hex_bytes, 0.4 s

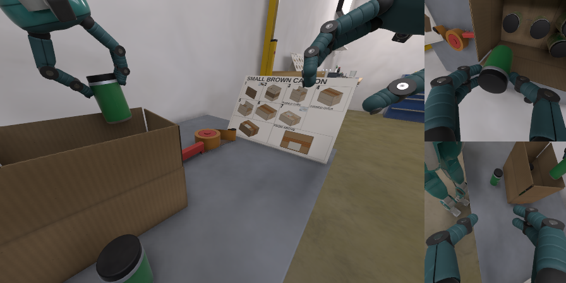R 155 15 189, -66 74 -15, -56 -34 76, 58, tips 0 -38 145, 12 37 147, -12 37 146. L -210 21 304, 6 89 45, -71 35 -61, 43, tips 0 31 145, 12 -29 146, -12 -30 146. Base. Head 0 26. Camera 1071, 0 44 90, 100 0 0

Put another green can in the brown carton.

80080080080080080089C8008008008008008008008008008D2928BC2800800800C6A800800800800800800800800800800800800800800
